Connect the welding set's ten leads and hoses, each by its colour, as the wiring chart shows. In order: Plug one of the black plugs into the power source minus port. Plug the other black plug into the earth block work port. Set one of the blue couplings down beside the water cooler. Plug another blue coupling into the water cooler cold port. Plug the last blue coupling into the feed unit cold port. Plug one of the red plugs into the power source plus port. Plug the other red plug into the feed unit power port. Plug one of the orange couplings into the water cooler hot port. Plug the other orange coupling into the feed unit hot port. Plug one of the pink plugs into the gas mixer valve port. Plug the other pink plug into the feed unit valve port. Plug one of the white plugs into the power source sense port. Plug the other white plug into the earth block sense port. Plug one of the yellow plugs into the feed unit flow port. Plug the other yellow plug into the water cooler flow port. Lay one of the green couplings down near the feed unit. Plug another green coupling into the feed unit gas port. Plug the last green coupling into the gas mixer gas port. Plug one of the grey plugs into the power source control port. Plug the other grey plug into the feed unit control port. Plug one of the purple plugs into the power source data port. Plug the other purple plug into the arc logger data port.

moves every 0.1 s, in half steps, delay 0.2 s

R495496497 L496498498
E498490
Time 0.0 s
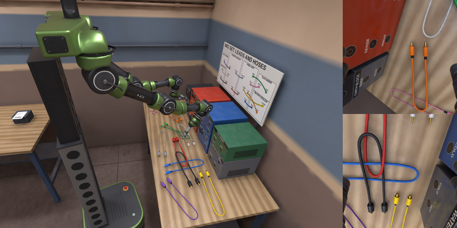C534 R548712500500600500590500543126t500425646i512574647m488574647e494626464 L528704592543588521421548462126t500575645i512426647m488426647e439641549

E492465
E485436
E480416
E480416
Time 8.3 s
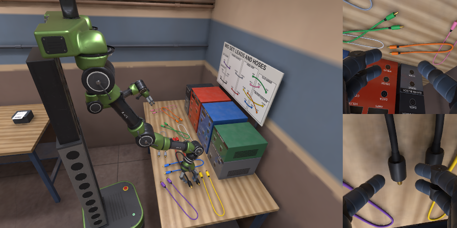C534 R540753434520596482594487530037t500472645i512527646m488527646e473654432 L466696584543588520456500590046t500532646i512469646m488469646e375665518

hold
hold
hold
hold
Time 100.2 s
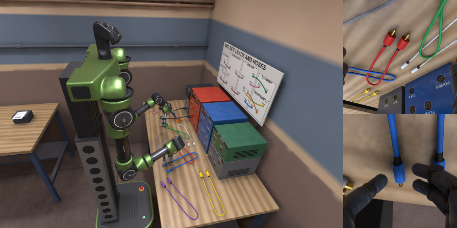C534 R501753472485598490550499413031t500476646i512524647m488523646e444708419 L507723554527593474569500572126t500575646i512426647m488426647e410706520

R498506500
R496510498t500501500m500499500
R496510498
R494512498i500499500
R494512498
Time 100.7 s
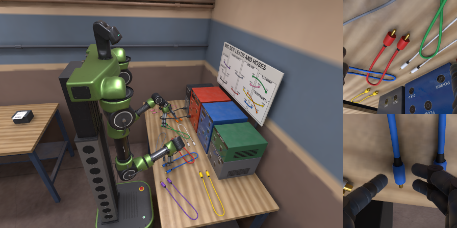C534 R501754472485598490550499413029t500476646i512523647m488523646e444708419 L507723554527593474569500572126t500575646i512426647m488426647e410706520

R494512498500500502500
R496512498
R498512498
R498512498
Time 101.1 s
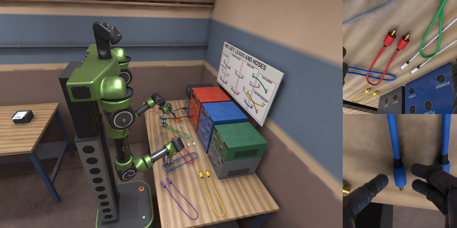C534 R500756472484598490550499413029t500477646i512522647m488522646e444708418 L507723554527593474569500572126t500575646i512426647m488426647e410706520

R498510498
R498508498
R498506500
R498506500
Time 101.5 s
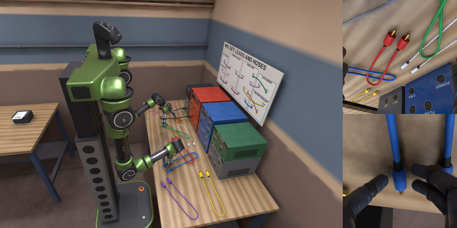C534 R500758472484598490550499413029t500477646i512522647m488522646e444708418 L507723554527593474569500572126t500575646i512426647m488426647e410706520

hold
R498504500
R498504498
R498504498
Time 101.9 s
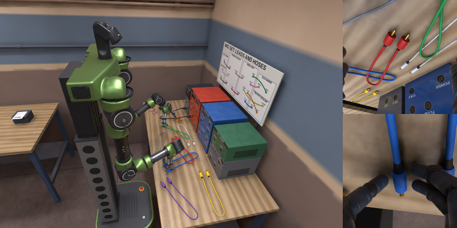C534 R500759472484598490550499413029t500477646i512522646m488522646e444708418 L507723554527593474569500572126t500575646i512426647m488426647e410706520

R498498500
R498498500
hold
Ri500501500
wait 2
R498502498t500505500i500495500m500495500
R496502498i500495500
Rt500505500
R496502498t500505500i500495500m500495500
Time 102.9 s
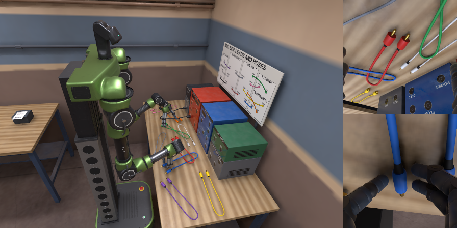C534 R500759472484598490550499413025t500478646i512521646m488521646e443708418 L507723554527593474569500572126t500575646i512426647m488426647e410706520

Rt500505500i500495500m500495500
Rt500505500
Rt500501500i500495500m500499500
Rt500502499i500499500
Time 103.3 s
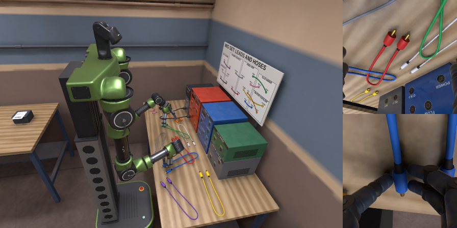C534 R500759472484598490550499413015t500484646i512517646m488516647e443708418 L507723554527593474569500572126t500575646i512426647m488426647e410706520

Rt500511495i500492497m500491497
Rt500521489i500485494m500484493
Rt500527485i500479491m500478490
R498494498502500500500t500525486
